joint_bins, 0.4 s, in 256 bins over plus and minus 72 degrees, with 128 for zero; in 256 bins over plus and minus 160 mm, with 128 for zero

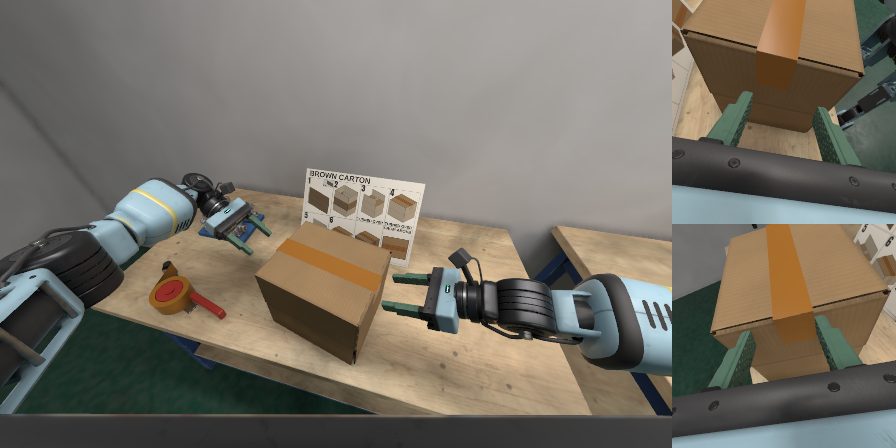R joints 83 69 -100 134 -133 13 23, 372 -121 1021, 40 80 -44, 89 -46 -3, 64. L joints 85 29 -81 39 -44 98 -108, 537 212 1003, -36 -76 -53, -90 44 -2, 65. Torso joints 505. Base. Head 0 41. Camera 114 0 1438, 75 0 -66, 0 -100 0

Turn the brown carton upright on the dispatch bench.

128 128 129 128 127 129 129 148 130 113 130 106 131 139 126 150 128 128 128 128 128 128
